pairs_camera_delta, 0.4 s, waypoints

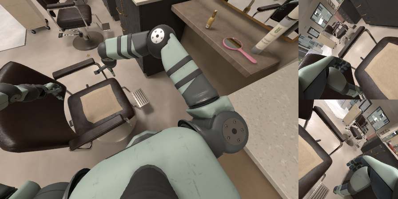R -246 -189 657, 0 42 91, -48 -79 37, 64, tips 13 2 104, 18 78 106, 3 78 105, -10 79 102. L -525 -35 591, 0 42 91, 50 79 -36, 64, tips 13 -1 105, 18 -78 105, 4 -77 105, -10 -78 102. Camera 794, 0 -43 -90

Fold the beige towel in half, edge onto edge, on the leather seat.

R: position x=-86 y=+54 z=-13 rotation rx=+0.4 ry=-4.4 rz=-8.3 grip=-1 index index_x=+0 index_y=-1 index_z=-1 middle middle_x=+0 middle_y=+1 middle_z=+0 ring ring_x=+0 ring_y=+0 ring_z=+0 | L: position x=+0 y=+2 z=+4 grip=-1 thumb thumb_x=+0 thumb_y=+0 thumb_z=+0 index index_x=+0 index_y=+0 index_z=+1 middle middle_x=+0 middle_y=+0 middle_z=+0 ring ring_x=+0 ring_y=-1 ring_z=+0
